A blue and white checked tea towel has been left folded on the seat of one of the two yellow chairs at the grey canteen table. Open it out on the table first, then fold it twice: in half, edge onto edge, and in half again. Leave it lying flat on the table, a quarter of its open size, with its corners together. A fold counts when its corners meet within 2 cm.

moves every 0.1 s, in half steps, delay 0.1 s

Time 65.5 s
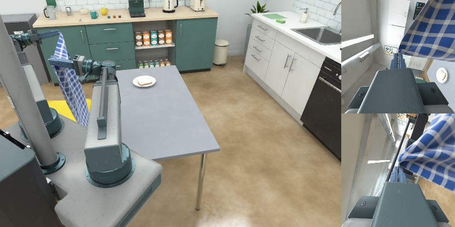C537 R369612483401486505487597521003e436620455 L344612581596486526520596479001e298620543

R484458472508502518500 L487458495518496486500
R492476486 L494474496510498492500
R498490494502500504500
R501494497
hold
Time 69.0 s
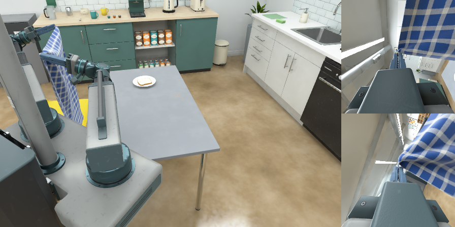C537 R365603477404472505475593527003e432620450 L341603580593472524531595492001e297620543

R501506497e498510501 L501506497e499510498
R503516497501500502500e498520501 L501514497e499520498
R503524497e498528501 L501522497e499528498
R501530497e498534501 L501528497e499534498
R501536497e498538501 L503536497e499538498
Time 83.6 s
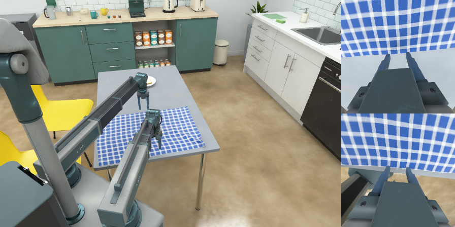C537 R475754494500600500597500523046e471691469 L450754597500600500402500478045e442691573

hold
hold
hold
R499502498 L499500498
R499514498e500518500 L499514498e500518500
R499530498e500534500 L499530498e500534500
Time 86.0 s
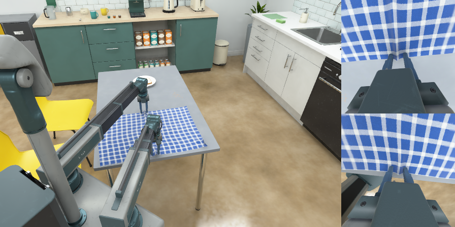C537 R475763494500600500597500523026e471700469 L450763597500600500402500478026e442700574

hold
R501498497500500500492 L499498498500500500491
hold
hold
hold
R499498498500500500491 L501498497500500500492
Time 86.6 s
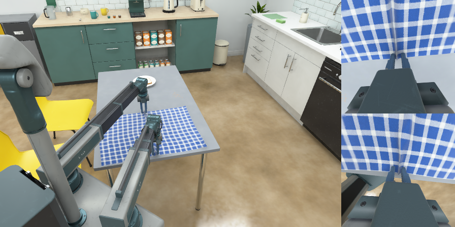C537 R475763494500600499597500523018e471700469 L450763597500600500402500478017e442700574

hold
hold
hold
R500498500500500500495 L500498500500500500495
hold
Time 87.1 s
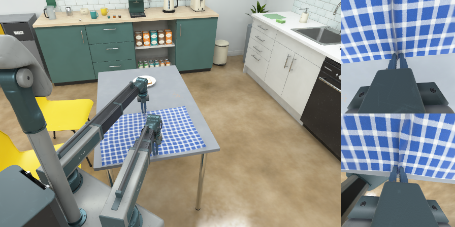C537 R475763494500600499597500523007e471700469 L450763597500600500402500478008e442700574

hold
L499498498
hold
L499498498502500499490
hold
L499498498500500500500
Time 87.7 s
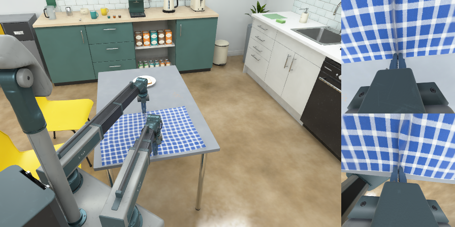C537 R475763494500600499597500523003e471700470 L451763597500600500402500478002e442700573

hold
hold
hold
R497498499
hold
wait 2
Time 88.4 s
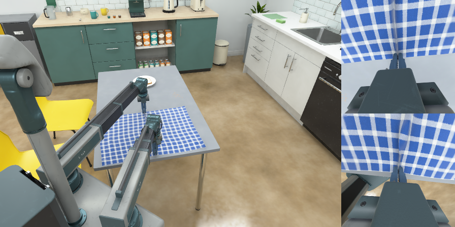C537 R475763494500600499597500523003e471700470 L451763597500600500402500478002e442700574

R498498501502500490500 L499496498502500490500
R497496499505500481500 L499496498505500481500
R502492499507500471500 L500492500505500470500
R508486499509500464500 L506486500507500465500
R514478503507500460500 L516478502509500459500
R523472503507500460500 L525470503509500459500
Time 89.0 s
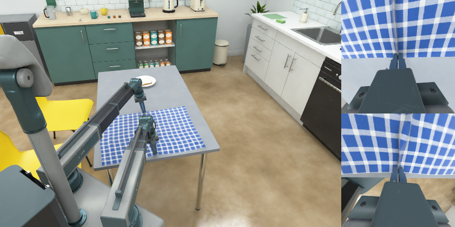C537 R476762494519598504595480523003e462700467 L451762598519598504404519478002e432700571

R535466507508500462500 L535466507507500460500
R544460507510500461500 L545460509508500462500
R550454509510500461500 L552454511510500461500
R552450511508500462500 L554448510509500459500
R553444512508500462500 L554442510507500460500
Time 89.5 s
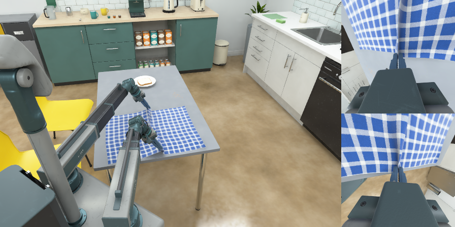C537 R485754496552585511582447520003e453700464 L461754600552585511417553481002e423700568

R553438512509500459500 L555438512507500460500
R557434511509500459500 L559434512507498460500
R559432510508500462500 L561430511505496461500
R562428513510502461500 L566426511503496460500
R562424513510502461500 L566422513503496460500
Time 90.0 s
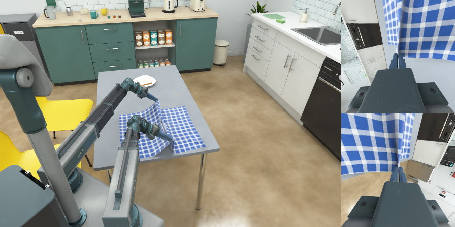C537 R500739500578561517559421515003e452700465 L476739604578561516441579484002e422700569

R564420512508500462500 L566418513500496459500
R564418512508500462500 L566416513500496459500
R565416514508500462500 L566416513498496460500
R565416514508500462500 L568416512496496460500
R564416512509500464500 L566414511494496459500
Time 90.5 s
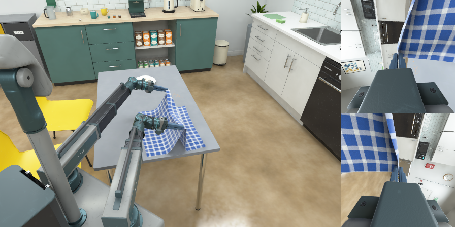C537 R517719504594529519528404507003e458700467 L494719608594529520474595483002e429700571

R561418511509500464500 L563416510492498460500
R559420512508500466500 L561418511488498462500
R557422513508500466500 L560420514486500462500
R557422511508500466500 L561422511484502463500
R559424510508500466500 L561424511484502463500
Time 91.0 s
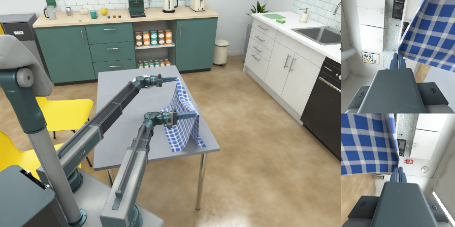C537 R533699509598498520498400500003e469700471 L511699612598497520508596473002e442700575

R559426512506498469500 L561424511484502463500
R562430513506498469500 L564428512483504464500
R566434511507500471500 L568432512483506466500
R564446512505500476500 L566444511487506473500
R530488505500500496500 L532488504498500496500
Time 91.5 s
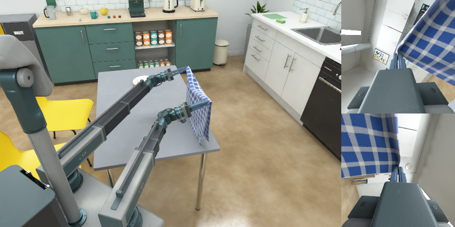C537 R550682513593470520470405494003e485700476 L529682616593469519536584459002e460700580

R490532496496500517500 L490532496510496519500
R456556488495500528500 L456554488516494532500
R442562485495500530500 L443562487517494534500
R426560484495500530500 L426560484516496532500
R412558481495500528500 L410558482516498532500
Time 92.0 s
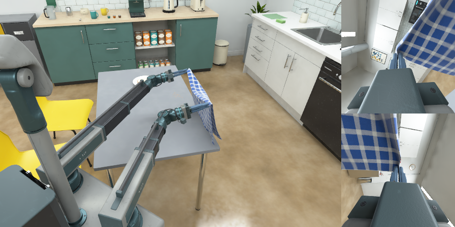C537 R547689512596481520482402496003e481700475 L526689615596482520525591466002e456700579

R405560479495500528500 L402558478513498531500
R406562479495500528500 L405560479511500532500
R409566480494500531500 L411566479513502536500
R413572480492502534500 L413572480512502538500
R417576483493502535500 L416574481510502539500
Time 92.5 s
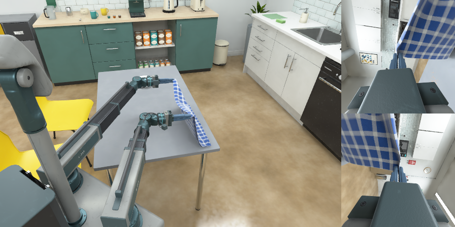C537 R523706507597508521508400502003e460700468 L502706610598508520497597478002e433700573

R421576483494500537500 L421574481508504540500
R423576482492500538500 L423574482506506539500
R425576482492500538500 L426574484504506540500
R428574483492500538500 L428574485504506540500
R430572484492500538500 L430572484502504540500
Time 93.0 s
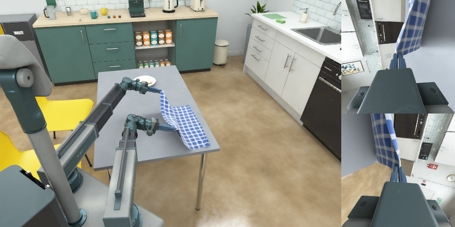C537 R501726502590540519539408509003e447700465 L480726605590540519463591485002e418700569

R433570485493500540500 L433568485500504541500
R440564486494500537500 L440562486498506538500
R464538491495500524500 L464538491499504524500
R488512497 L487512495
L498500496
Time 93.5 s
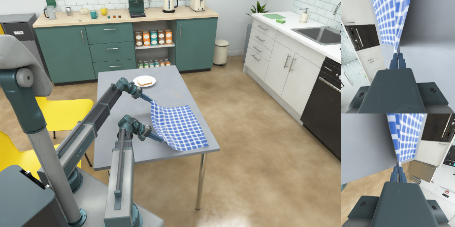C537 R486742499574566516564425514003e443700464 L464742602574566515435575487002e413700568

R501498497
hold
hold
hold
R503498497
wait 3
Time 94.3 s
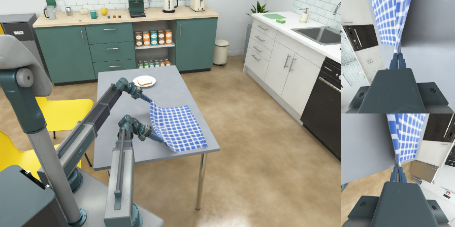C537 R486742499573567515565425514003e443700464 L464742602573566515435575487002e414700568

R475522493498500516500 L477522492498500516500
R451546488494500533500 L451546488494500533500
R443554487492500538500 L443552487493500540500
R447548488492502538500 L445548488493500540500
R459538489494502533500 L459536489494500533500
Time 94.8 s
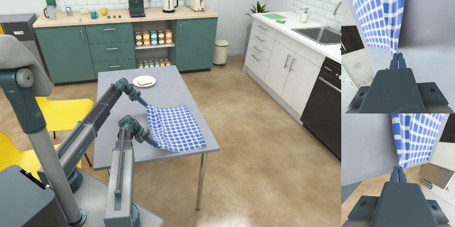C537 R478750497560579513577439517003e443700464 L456750600560579513423561484002e414700568

R471524493495500524500 L473522492495500524500
R485512495497498514500 L487510495
hold
L499498498501500502500
hold
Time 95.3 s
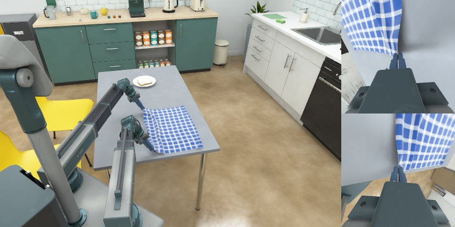C537 R471756496545589509587454519003e445700465 L449756599545589509413546482002e416700568

hold
hold
hold
L501496497
R499496498
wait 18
R499492498 L499490498
R499482498e498484501 L499482498e501484502
R499470498e498474501 L499470498e501474502
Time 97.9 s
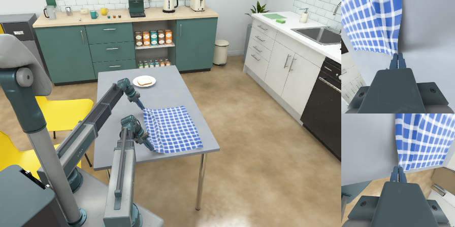C537 R471756496545589509587454519003e445700465 L449756599545589510413546483002e416700568

R499458498e498464501 L501458497e501464502
R499448498e498456501 L501448497e498456501
R501440497e494454500 L501440497e494454500
R501438497e493456499 L500438500e492456501
R499442498e496456500 L500442500e496456502
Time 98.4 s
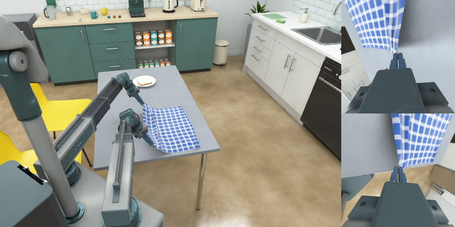C537 R471744496546588510586453519003e445690465 L450744599546588510414547483002e416690568

R499442498e498456501 L499442498e498456501
R501444497e498456501 L501444497e500456500
R501442497e498456501 L501442497e498456501
R499444498e498456501 L501442497e498456501
R499444498e499456503 L499444498e498456501
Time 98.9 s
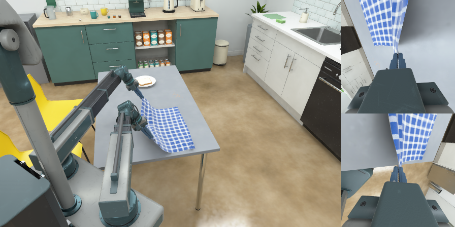C537 R471732496547588510586452519003e444678465 L450732599547588510414548483002e415678568

R499444498e498456501 L499442498e499456503
R501444497e498456501 L499442498e498456501
R501444497e500456500 L501444497e500456500
R501444497e500456500 L501444497e501456502
R501444497e498456501 L501442497e498456501
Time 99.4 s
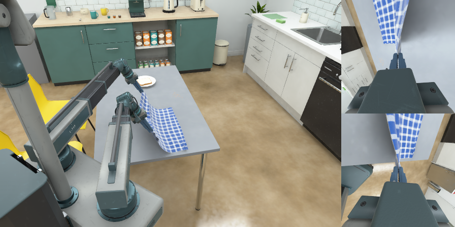C537 R471719496546588510586453519003e444665465 L450719599547588510414548483002e415665568

R499446498e501456502 L499446498e499456503
R499454498e503456503 L499454498e505456502
R501466497e505466502 L501466497e506466504
R501482497e503484501 L501480497e503484501
hold
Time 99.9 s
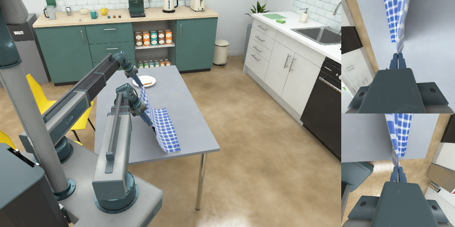C537 R471709496545589509587454519003e445653465 L450709599545589510413546483002e416653568

hold
hold
hold
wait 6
R515488500502500490500 L513488501502500490500
R529476503505500481500 L529476503506500482500
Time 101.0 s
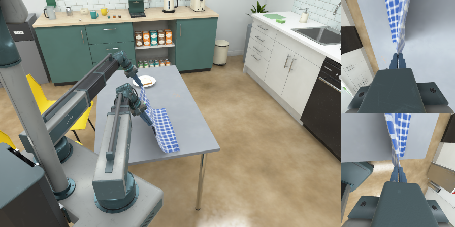C537 R471709496545589509587454519003e445653465 L449709599545589510413546483002e416653568

R546464507505500472500 L546464507509500475500
R561452507508500466500 L561452511512500467500
R573446508509500464500 L573444515513498464500
R580442510508500462500 L580440514515498463500
R586438514506500463500 L584436514516496465500
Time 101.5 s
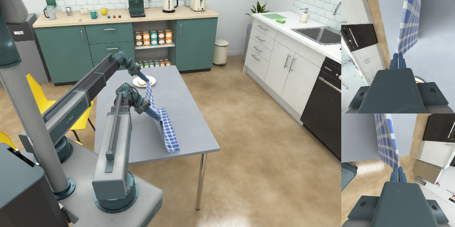C537 R484700498565574514573433516003e446653464 L463700602565574517427567487002e417653567

R589434515506500463500 L588434517514494466500
R591434514509500464500 L592434518511492465500
R592436513508500468500 L592436518508490468500
R595444514506500474500 L594442517509488475500
R598452517504500479500 L598450517511488480500
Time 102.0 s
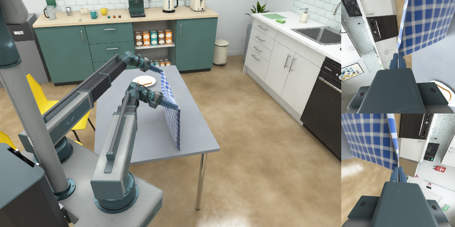C537 R508684503585550518548413510003e455653466 L486685607582550528450586492002e428653565

R600464516504500483500 L600464516514490487500
R600472516503500488500 L601472518517490493500
R601478518502500490500 L601478518519490499500
R601482518501500493500 L601482518522490501500
R601486518502500495500 L601484518525490507500
